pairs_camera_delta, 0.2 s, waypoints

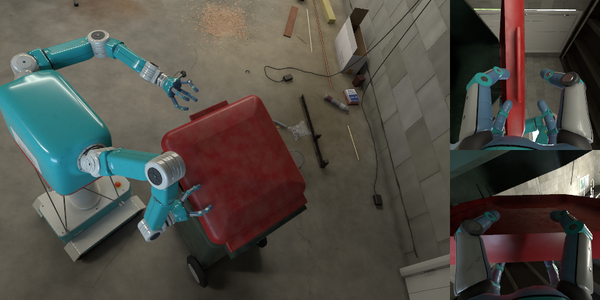R -92 182 1252, 81 -45 39, -11 -75 -65, 105, tips 0 -59 123, 58 0 123, 0 59 123, -59 0 123. L -139 -207 1346, 81 55 -18, 50 -83 -26, 69, tips 0 41 123, 40 0 123, 0 -41 123, -41 0 123. Camera 2111, 17 -49 -86

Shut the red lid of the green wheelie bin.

R: position x=+2 y=+1 z=-1 rotation rx=+0.8 ry=-0.6 rz=+0.6 grip=+1 thumb thumb_x=+0 thumb_y=-1 thumb_z=+0 index index_x=-6 index_y=+0 index_z=+1 middle middle_x=+0 middle_y=+0 middle_z=+0 ring ring_x=+0 ring_y=+0 ring_z=+0 | L: position x=+20 y=+19 z=-7 rotation rx=+0.7 ry=-0.4 rz=-0.5 grip=-1 index index_x=+0 index_y=+0 index_z=+0 middle middle_x=+0 middle_y=+0 middle_z=+0 ring ring_x=-1 ring_y=+0 ring_z=-1
